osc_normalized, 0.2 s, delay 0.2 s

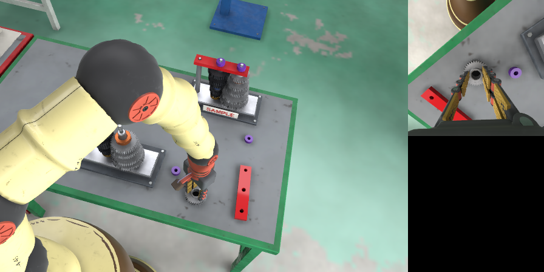R 420 -242 36, -1 0 -100, 52 85 0, 35. Base. Camera 31 -310 1007, 53 9 -85, 28 -96 7

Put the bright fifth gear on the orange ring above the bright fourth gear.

[0.004, 0.020, 0.075, 0.003, 0.004, 0.015, 0.62, 0.000, 0.000, 0.000]
